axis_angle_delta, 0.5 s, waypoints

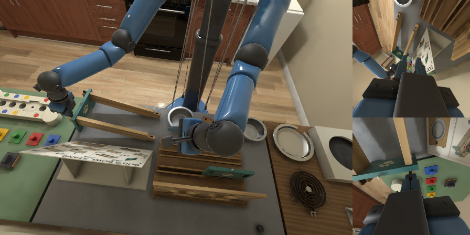R 634 -531 162, 2 -22 -98, 99 12 0, 6. L 680 -20 352, -26 -53 -81, 88 22 -43, 24. Base. Camera 902 14 833, -51 -7 -86, -27 96 8

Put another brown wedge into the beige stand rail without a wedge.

right position: 0.1 -0.9 -2.7; rotation: 1.00 -0.09 0.01 1.3; gripper: 0.0
left position: 0.0 0.0 0.0
base: 0.0 0.0 0.0
